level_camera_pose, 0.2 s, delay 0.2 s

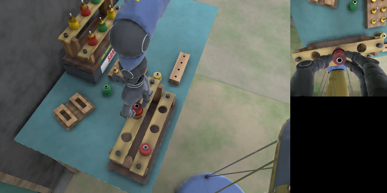R -20 707 364, 2 100 3, 58 -3 81, 28, tips 0 -26 176, 15 25 178, -15 24 178. Base. Camera 944, 2 86 50, 100 -2 0
R495677341502600503558497581028t500500500i500500500m500500500 B500500500

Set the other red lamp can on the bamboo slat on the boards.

R495678341502600503558496581013t500522492i500482494m500483495
